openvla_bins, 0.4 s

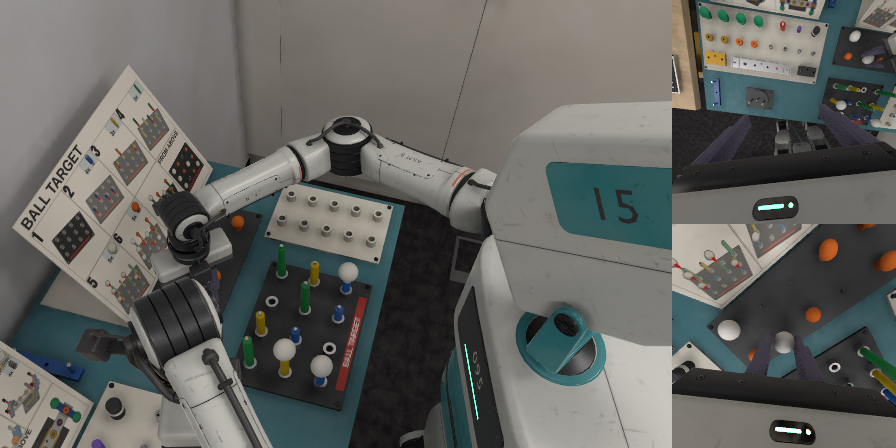R -252 143 1189, -6 60 80, 86 -38 35, 36. L -147 237 730, -6 60 80, -4 -80 60, 128. Camera 1949, 6 -60 -80

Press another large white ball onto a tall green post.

169 105 97 128 128 128 0 128 128 128 128 128 128 255
